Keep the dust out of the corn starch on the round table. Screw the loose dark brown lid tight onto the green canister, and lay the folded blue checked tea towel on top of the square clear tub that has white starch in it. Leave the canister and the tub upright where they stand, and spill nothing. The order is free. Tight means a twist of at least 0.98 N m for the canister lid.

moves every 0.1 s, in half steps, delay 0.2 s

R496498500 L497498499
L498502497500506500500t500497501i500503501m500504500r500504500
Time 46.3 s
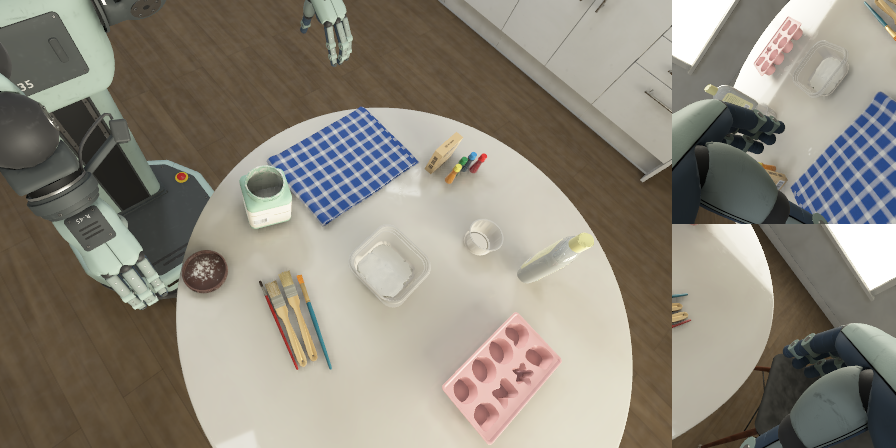C564 R446623296500600500563500422081t513490603i518589604m503590605r489590602e365559332 L505626408500600500438500578081t513510603i518411604m503411605r489410602e440553406

L496508491500516500500t500493501i500507501m500507500r500507500
R498500501 L498518482500528500500t500490501i500510501m500510500r500510500
L500526474500538500500t500489500i500510500m500510500r500510500e532504524
L499530469500546500500t500490500i500510500m500511500r500511500e537506531
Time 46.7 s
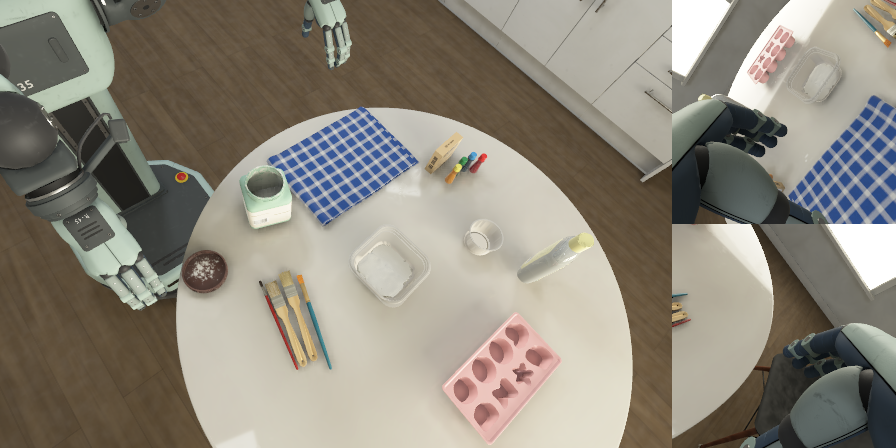C564 R446623296500600500563500422081t513490603i518589604m503590605r489590602e365559332 L505628407500600500445500583076t513505605i518417606m503416605r489416602e441553407

L498530468499550498500t500490500i500510500m500510500r500510500e542512528
R496498500 L498532468499550498500t500492500i500504500m500503500r500506500e545516528
L500532467500550500500t500499500i500499500m500501500r500501500e547522522
L499532465500552500500t500499500i500501500m500502500r500502500e548526519
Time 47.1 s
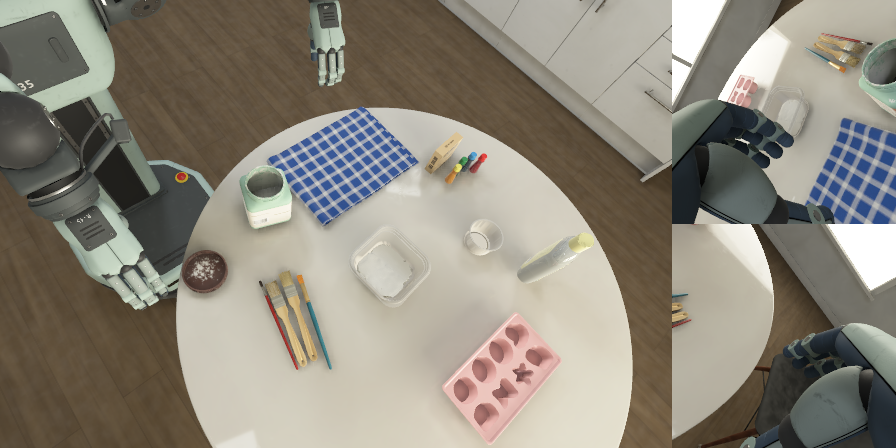C564 R446623296500600500563500422081t513490603i518589604m503590605r489590602e365559332 L505635400500600500477500597051t513492605i518430606m503429605r490429602e449555412

L499532465500552500500t500493500i500505500e548526519
L498532468500550500500t501482498i500511499m500505499e547528517
L498532468500550500500t500501500i500501500m500501500e546534513
L498532468500550500500i500497500e545538511
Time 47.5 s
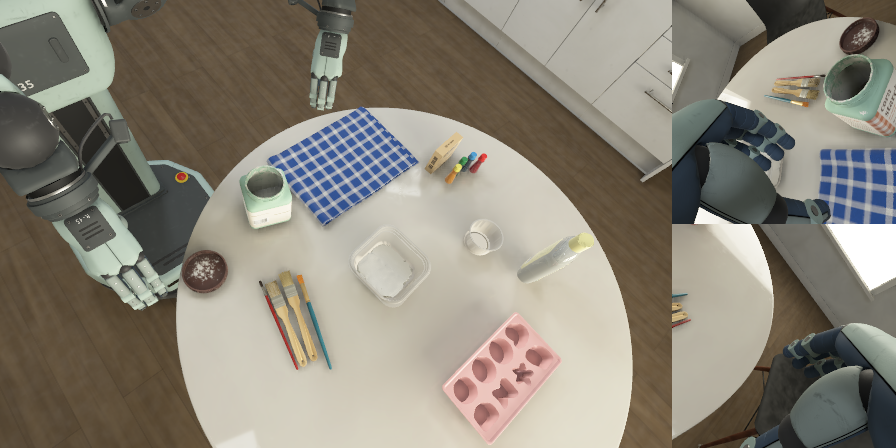C564 R446623296500600500563500422081t513490603i518589604m503590605r489590602e365559332 L506643391500600500521500598038t513484604i518435605m503431605r490431602e461561418

L500532467500550500500e546542508
L499532465499550498500e546546497
L499532465499550498500t500501500e544548495
L498530468500550500500e543552493
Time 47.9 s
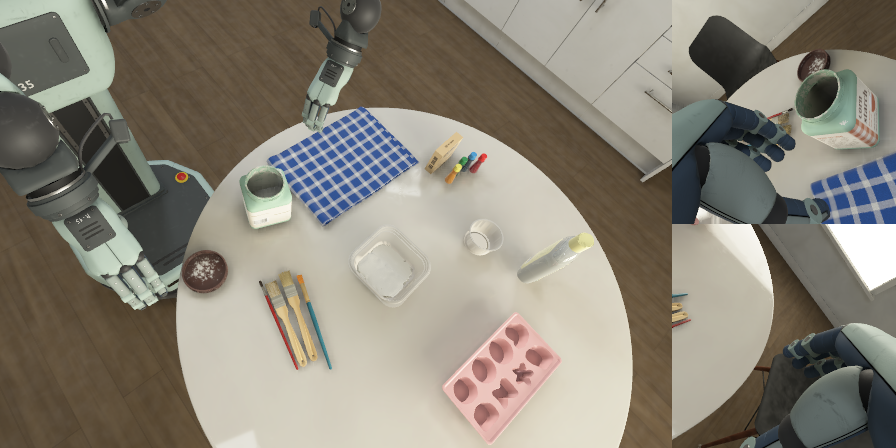C564 R446623296500600500563500422081t513490603i518589604m503590605r489590602e364559332 L506651384500600500556500583045t513490605i518432605m503431605r490431602e471570419

L498528471500546500500
L498524475500538500500
L498516482500528500500
L496508491500516500500
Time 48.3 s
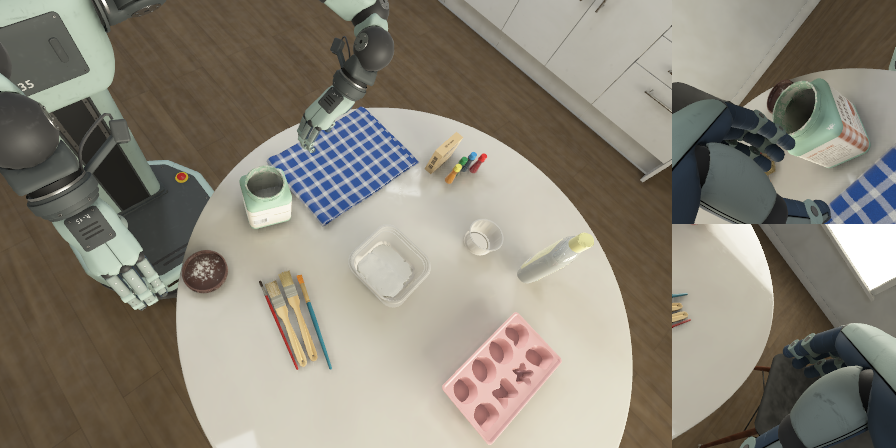C564 R446623296500600500563500422081t513490603i518589604m503590605r489590602e364559332 L506657378500600500579500561046t513490605i518432605m503431605r490431602e477578417

L496502498
hold
hold
hold
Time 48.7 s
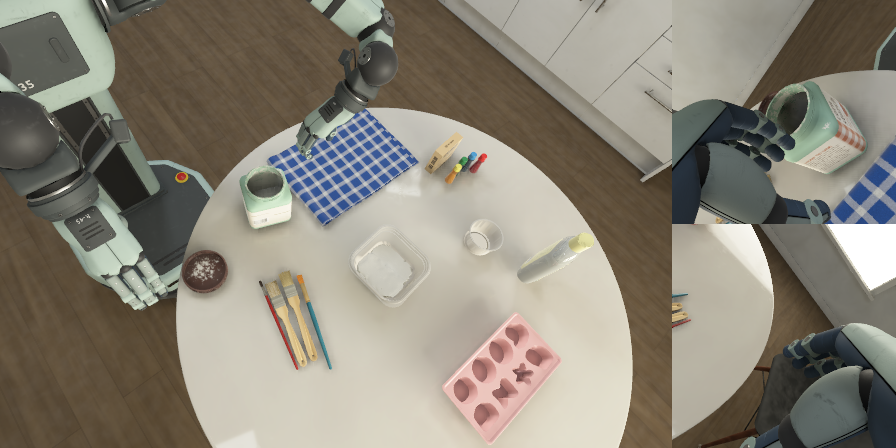C564 R446623296500600500563500422081t513490603i518589604m503590605r489590602e364559332 L507659376500600500585500553046t513490605i518432605m503431605r490431602e480583415

hold
hold
L493498500
hold
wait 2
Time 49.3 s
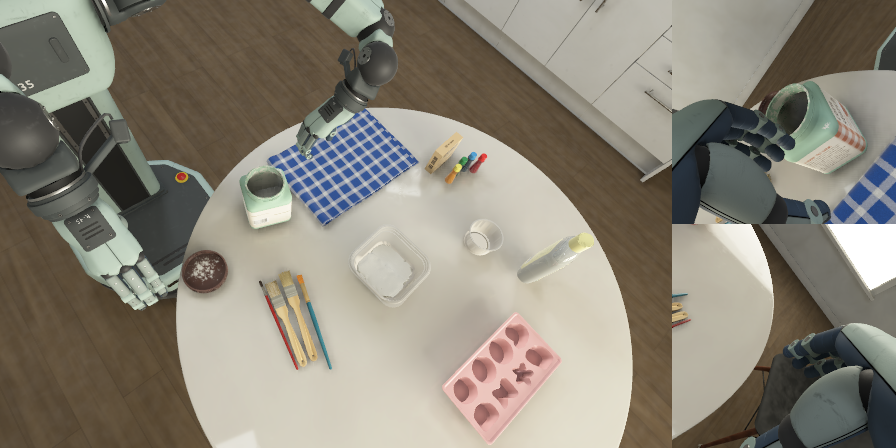C564 R446623296500600500563500422081t513490603i518589604m503590605r489590602e364559332 L506659376500600500585500553046t513490605i518432605m503431605r490431602e480583415

L496514500
L496536500
L494562499
L494580499
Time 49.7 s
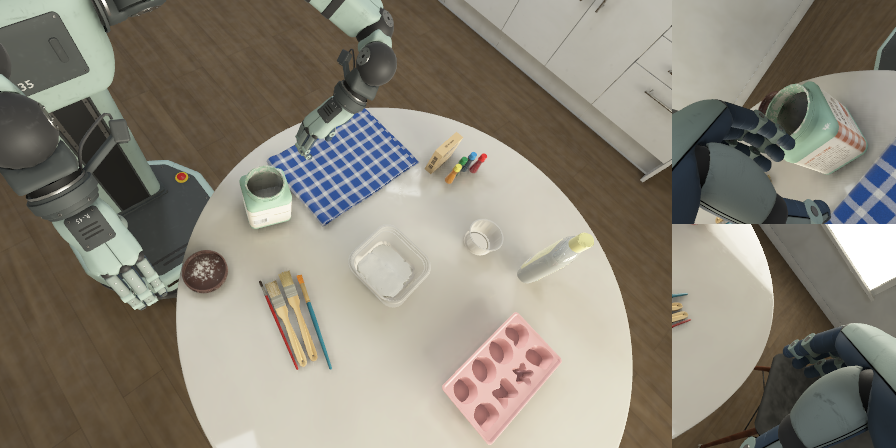C564 R446623296500600500563500422081t513490603i518589604m503590605r489590602e364559332 L506661376500600500585500553046t513490605i518432605m503431605r490431602e480585413

L493590500
L493594500499500498500
L494590499
L494582499
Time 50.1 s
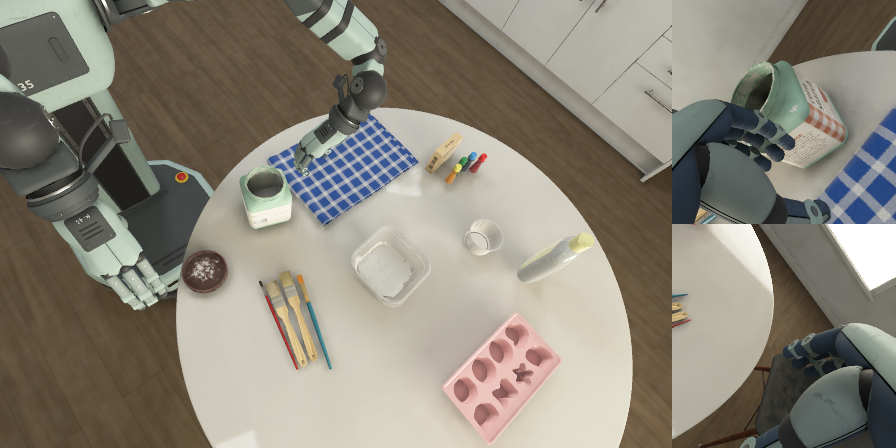C564 R446623296500600500563500422081t513490603i518589604m503590605r489590602e364559332 L505679376499600500585500553046t513490605i518432605m503431605r490431602e483595407

L496562500
L496540500
L496518500
hold
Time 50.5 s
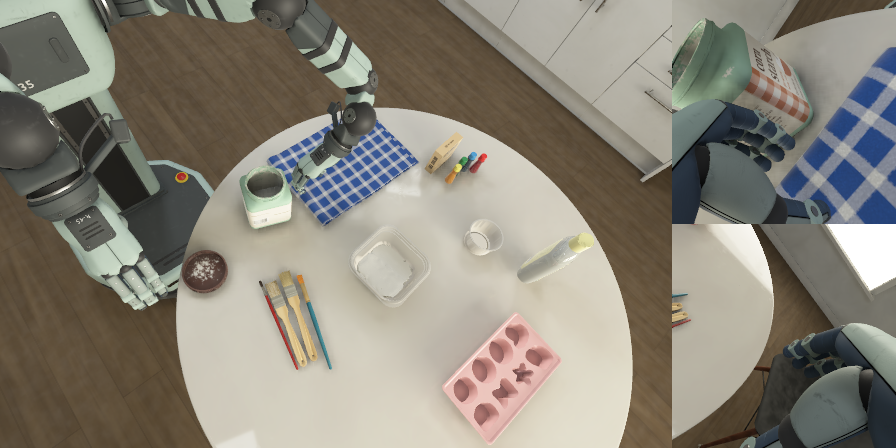C564 R446623296500600500563500422081t513490603i518589604m503590605r489590602e364559332 L505696375500600500585500553046t513490605i518432605m503431605r490431602e485605405

hold
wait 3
L496500498
L493502497
L492506495
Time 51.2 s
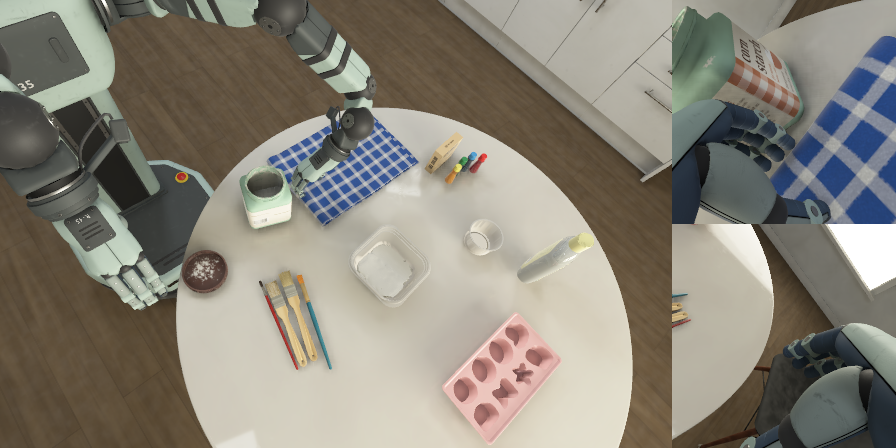C564 R446623296500600500563500422081t513490603i518589604m503590605r489590602e364559332 L505697375500600500585500553046t513490605i518432605m503431605r490431602e485606405

L491506497
L491506497
L492506495
L492506495
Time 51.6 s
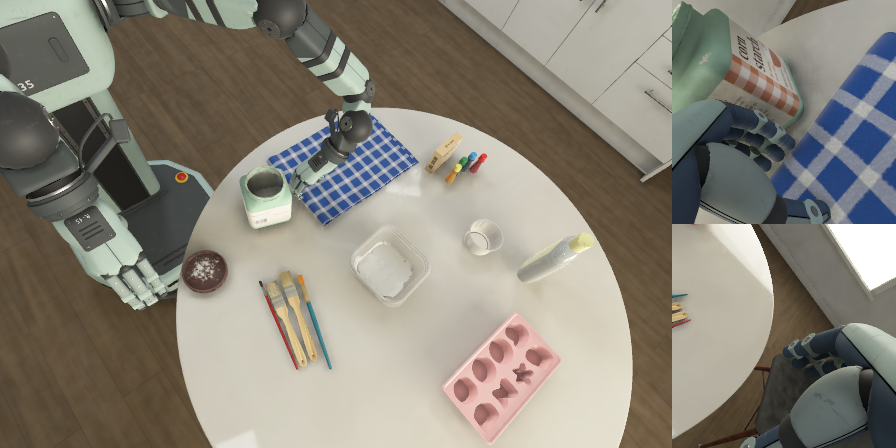C564 R446623296500600500563501422081t513490603i518589604m503590605r489590602e364559332 L504699374500600500585500553046t513490605i518432605m503431605r490431602e485606403

L492506495
L493506497
L494508499
L494508499
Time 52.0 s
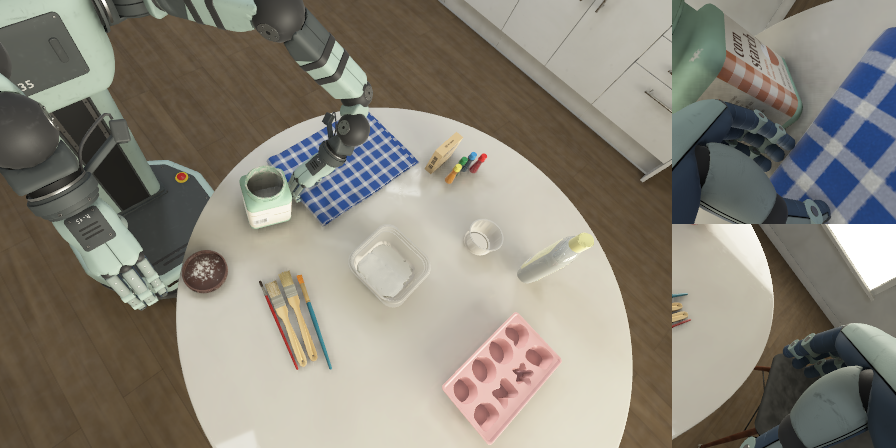C564 R446623296500600500563500422081t513490603i518589604m503590605r489590602e364559332 L503701373500600500585500553046t513490605i518432605m503431605r490431602e485607402

L496508500502500499500
L497510499
L497498499500500500500
hold
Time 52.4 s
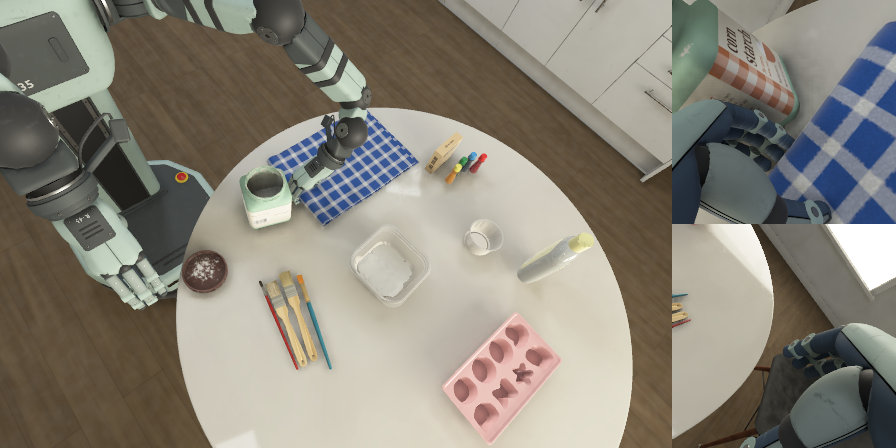C564 R446623296500600500563500422081t513490603i518589604m503590605r489590602e364559332 L502702373501600500585499553046t513491605i518432605m503431605r490431602e485608402

hold
L497498502
hold
Lt499499500
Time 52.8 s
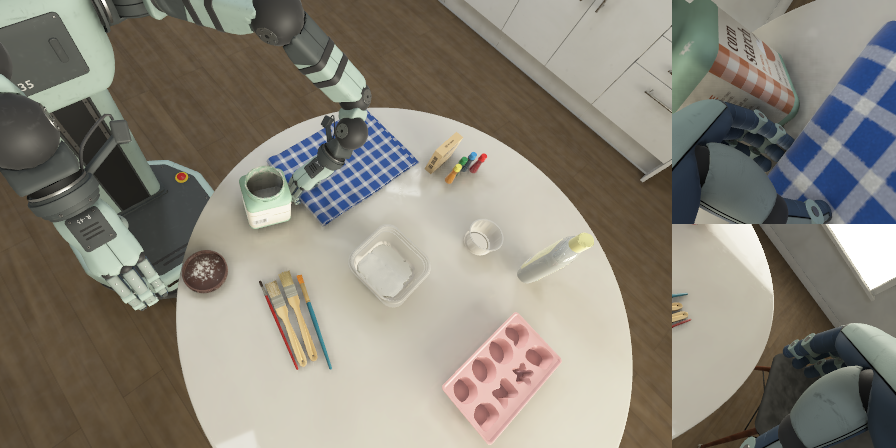C564 R446623296499600500563501422081t513490603i518589604m503590605r489590602e365559332 L503702373500600500585499553046t513490605i518432605m503431605r490431602e485608402

Lt500497500i500502500m500502500r500502500
Lt500495500i500505500m500505500r500505500
Lr500505500
L496502500t500495500i500505500m500505500r500505500
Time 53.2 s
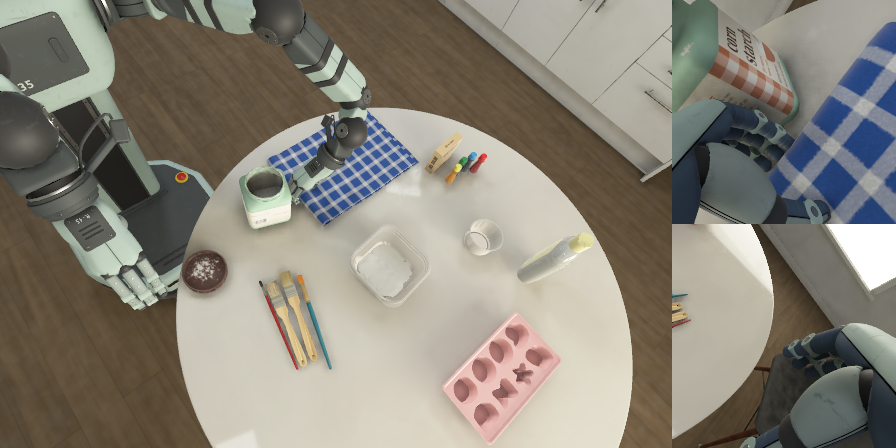C564 R446623296500600500563500422081t513490603i518589604m503590605r489590602e364559332 L503702373500600500585500553043t513489605i518434605m503434605r490433602e485608402

Lt500495500i500505500m500505500r500505500
Li500505500m500505500r500505500
Lt500495500i500506500m500505500r500505500
Lt500494500i500506500m500505500r500505500
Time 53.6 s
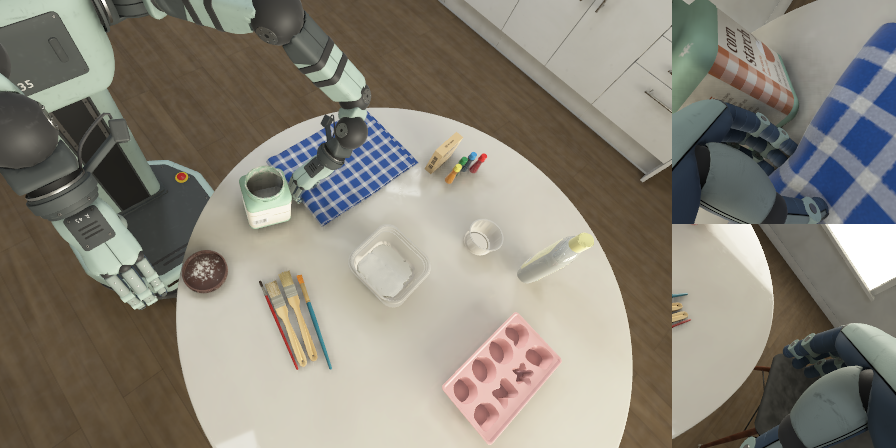C564 R446623296500600500563500422081t513490603i518589604m503590605r489590602e364559332 L502702373501600500585499553035t512487605i518439606m504440605r490440602e485608402

Li500506500m500505500r500505500
Lt500493500i500507500m500505500r500505500
L498504501t500492500i500507500m500506500r500505500
Lt500491499i500508499m500506499r500505500
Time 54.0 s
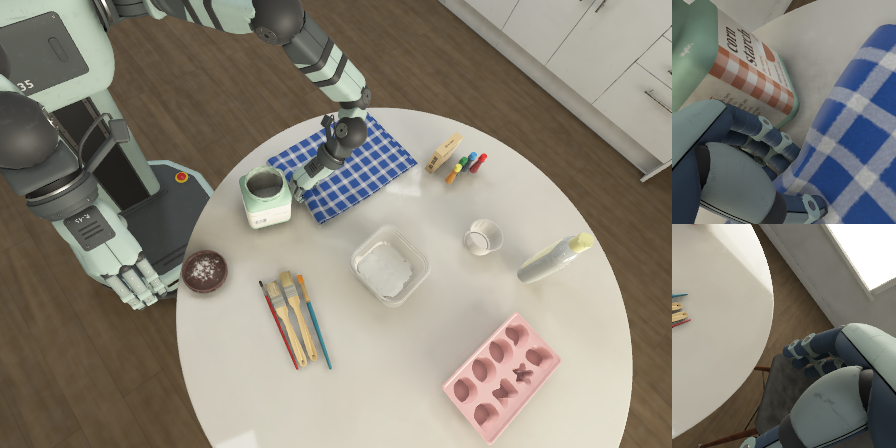C564 R446623296500600500563500422081t513490603i518589604m503590605r489590602e365559332 L502702373501600500585499553028t512486605i518445606m504445606r490446602e485608402

L496502500t500496499i500508499m500506499r500505500
Li500508499m500506500r500505500
Lr500505500
Li500506499m500505500r500506500
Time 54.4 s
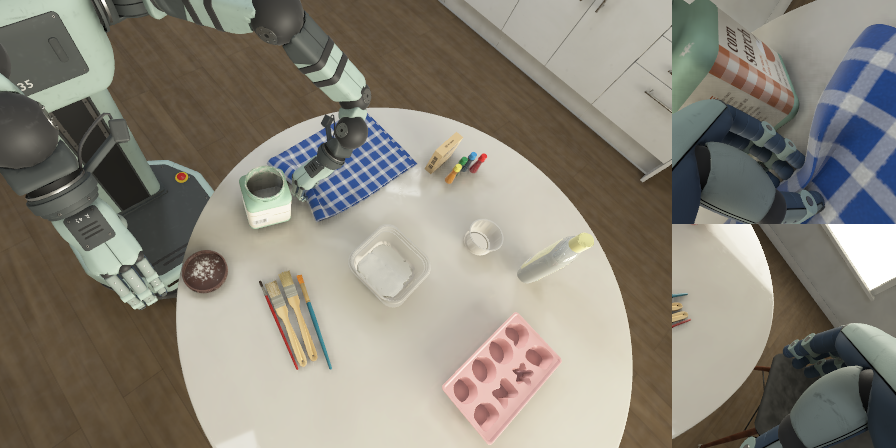C564 R446623296500600500563500422081t513490603i518589604m503590605r489590602e365559332 L503702373501600500585499553018t512483605i518453606m504451605r490451602e485608402

L497504502i500506499m500506500r500506500
Lt500497500m500506500r500506500
L497502502i500505499m500506500r500505499
Lt501486498i499505498m500503498
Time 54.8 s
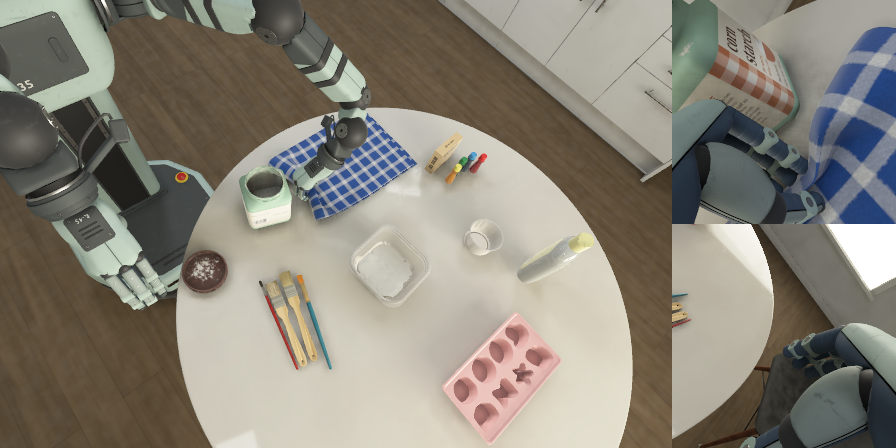C564 R446623296500600500563500422081t513490603i518589604m503590605r489590602e365559332 L502702373501600500585499553013t512483605i518458605m503457606r489458603e485608402

Lt502474493i498511495m501506496
Lt503466487i498515492m501508494
Lt503470487i497516491m501509495
Lt503473488
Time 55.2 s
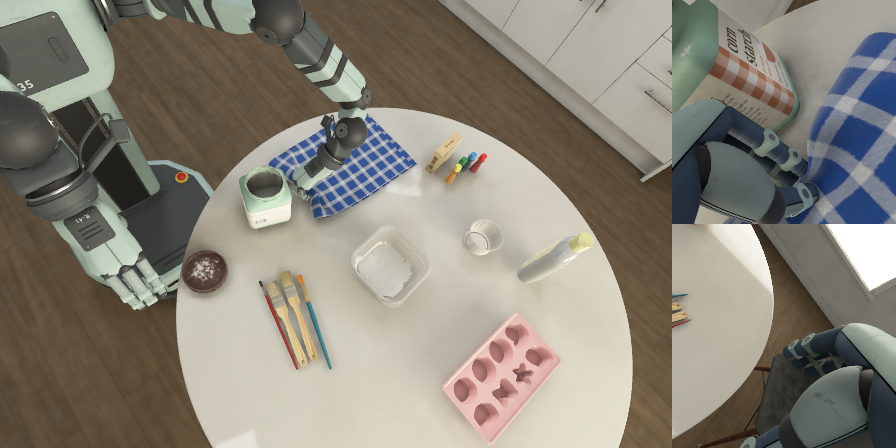C564 R446623296500600500563500422081t513490603i518589604m503590605r489590602e365559332 L502702373500600500585500553001t513475604i519462604m504460605r489462602e485608402

Li497516491m502510495
Lt504473489
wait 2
Lt504472488
hold
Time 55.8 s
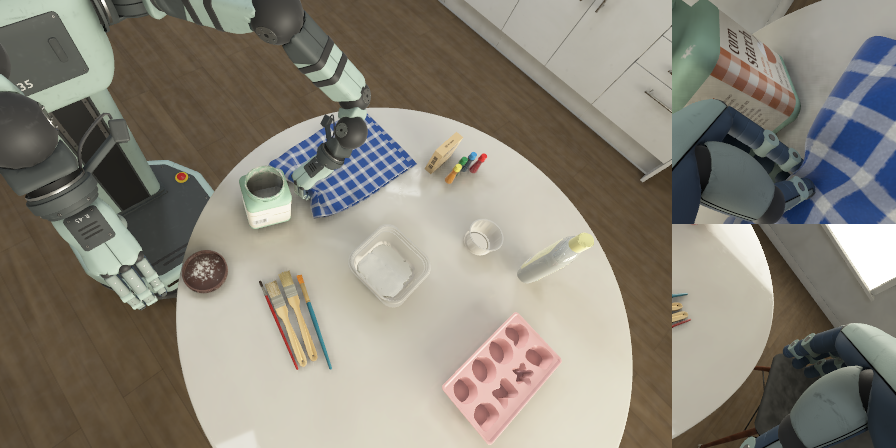C564 R446623296500600500563500422081t513490603i518589604m503590605r489590602e365559332 L502701373500600500585500553000t513472604i518461605m502460606r489462602e485608402

hold
L498492501498494501500
L498474501498486504500
L499452503494478506500
L498436504492472505500
L495426503490466507500
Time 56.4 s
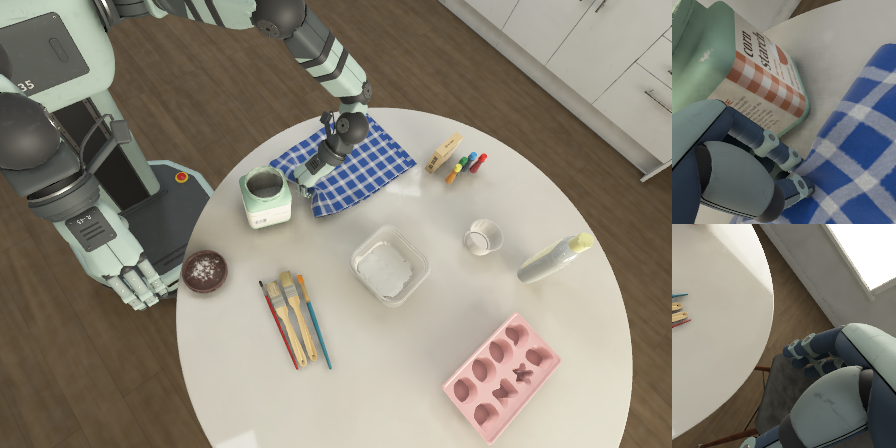C564 R446623296499600500563501422081t513490603i518589604m503590605r489590602e365559333 L503696373498600498579503561000t513471604i518461605m502460606r489462602e485603405

L496422500491466508500
L498422501491466508500
L498424501491466508500
L497424502491466508500
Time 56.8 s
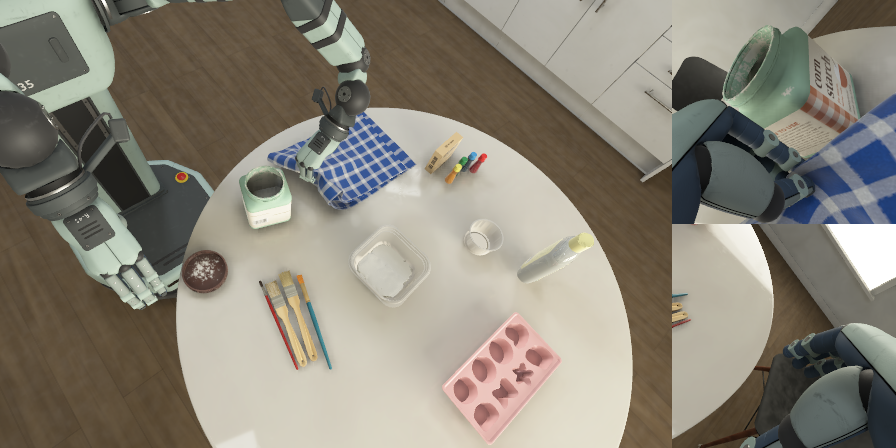C564 R446623296500600500563500422081t513490603i518589604m503590605r489590602e364559332 L503680373494599490561512578000t513471604i518461605m502460606r489462602e482589412

L498422504491466508500
L498416504488468508500
L498408504486470504500
L500400504485472503500
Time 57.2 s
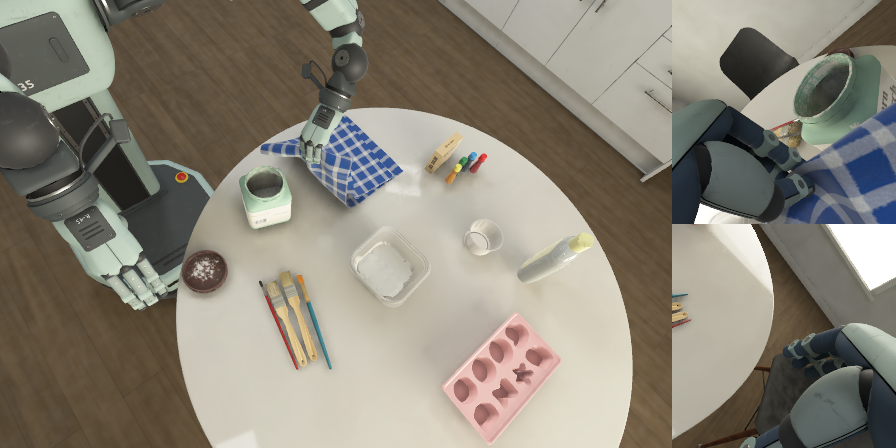C564 R446623296500600500563501422081t513490603i518589604m503590605r489590602e364559332 L503663373492598480538522590000t513471604i518461605m502460606r489462602e477576421

L500394504485474503500
L502392506484476501500
L500392507486476500500e449456528
L500392507486474500500e447458513
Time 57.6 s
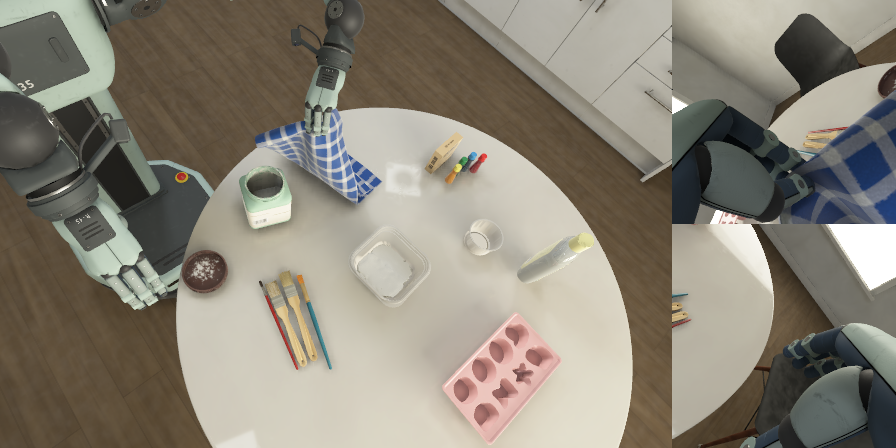C564 R446623296500600500563501422081t513490603i518589604m503590605r489590602e364559332 L504643374495595469521531593000t513471604i518461605m502460606r489462602e469567429

L502394506484474501500e448464515
L502394506484474501500e448468508
L503394508484474501500e447470499
L503394505484474501500e450474482
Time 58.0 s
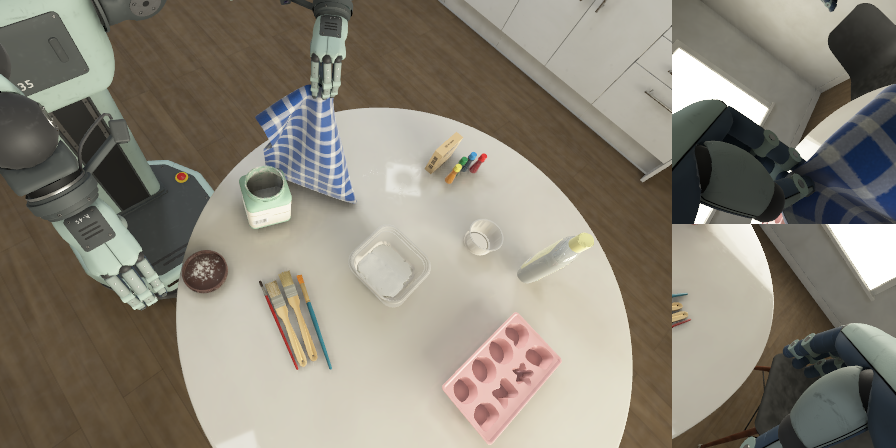C564 R446623296500600500563501422081t513490603i518589604m503590605r489590602e365559332 L505620375501591458503542591000t513471604i518461605m502461606r489462602e456557434

L506396498483474499500e455478467
L517410482482472498500e466484465
L530428466481472496500e476490470
L545454447478472492500e493498464
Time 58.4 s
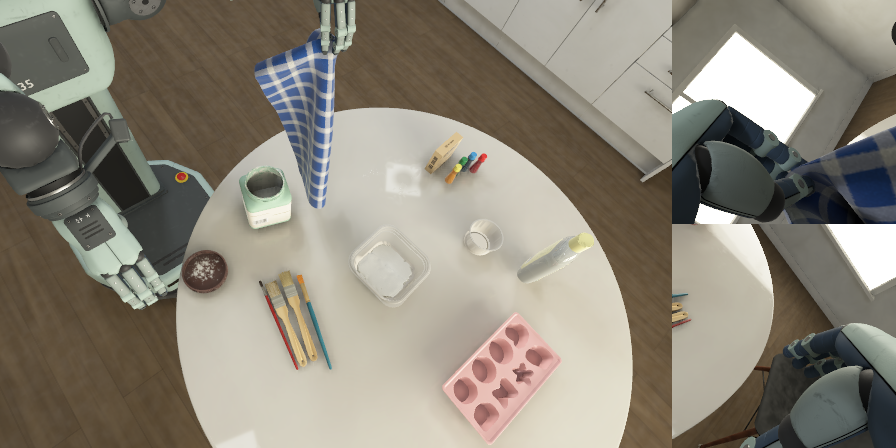C564 R446623296500600500563500422081t513490603i518589604m503590605r489590602e365559332 L508595374512584447483555582000t513471604i518461605m502461605r489462602e442550429

L555476434478472488500e506506451
L561490425479474485500e515514428
L560496420480474487500e518520421
L561500418480474487500t503473487e518524429
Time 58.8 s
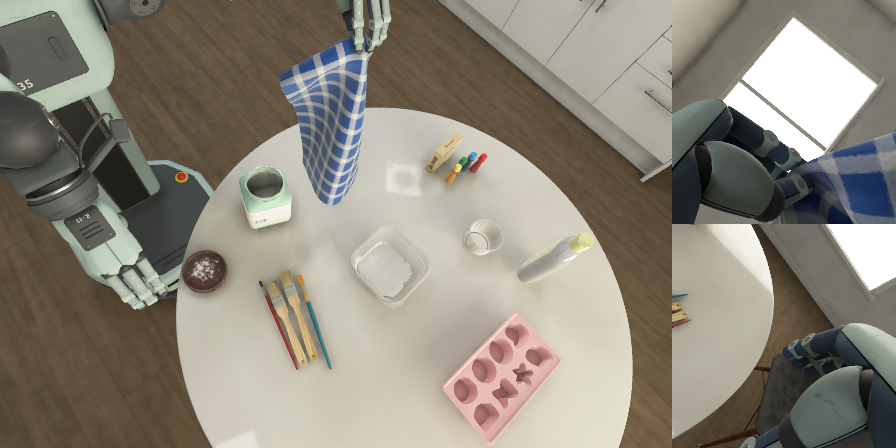C564 R446623296500600500563500422081t513490603i518589604m503590605r489590602e365559332 L520588360529573438472568567000t513471604i518461605m502462605r489462602e442551418

L562498419479474485500
L562498422479474485500
L562502422480472487500
L562508419480472487500
